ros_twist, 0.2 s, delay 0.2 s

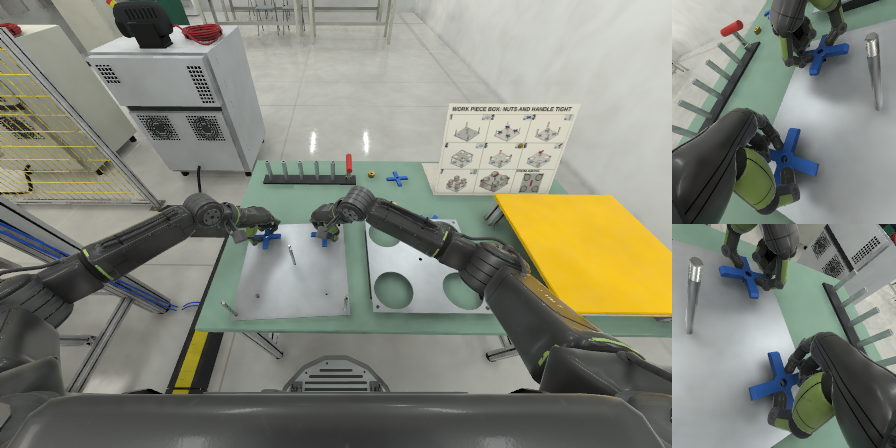R 506 35 17, -2 -2 -100, 67 74 -3, 13, tips 17 27 107, 17 65 108, 6 45 63, -10 43 56, -22 42 51. L 497 216 16, -2 0 -100, -74 68 1, 13, tips 17 -27 107, 17 -65 108, 6 -45 63, -10 -42 56, -22 -42 51. Base. Head 0 52. Camera 98 2 590, 62 0 -79, 0 -100 0

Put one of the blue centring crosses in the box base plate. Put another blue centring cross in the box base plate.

right_twist: {linear: {x: -0.003, y: -0.001, z: -0.022}, angular: {x: 0.00, y: 0.00, z: 0.00}}
right_gripper: {position: 0.000}
right_thumb: {thumb_x: 0.000, thumb_y: 0.000, thumb_z: 0.000}
right_index: {index_x: 0.000, index_y: 0.000, index_z: 0.000}
right_middle: {middle_x: 0.000, middle_y: 0.000, middle_z: 0.000}
right_ring: {ring_x: 0.000, ring_y: 0.000, ring_z: 0.000}
right_little: {little_x: 0.000, little_y: 0.000, little_z: 0.000}
left_twist: {linear: {x: -0.001, y: -0.001, z: -0.021}, angular: {x: 0.00, y: 0.00, z: 0.00}}
left_gripper: {position: 0.000}
left_thumb: {thumb_x: 0.000, thumb_y: 0.000, thumb_z: 0.000}
left_index: {index_x: 0.000, index_y: 0.000, index_z: 0.000}
left_middle: {middle_x: 0.000, middle_y: 0.000, middle_z: 0.000}
left_ring: {ring_x: 0.000, ring_y: 0.000, ring_z: 0.000}
left_little: {little_x: 0.000, little_y: 0.000, little_z: 0.000}
cmd_vel: {linear: {x: 0.000, y: 0.000}, angular: {z: 0.00}}
head: {pan: 0.00, tilt: 0.00}
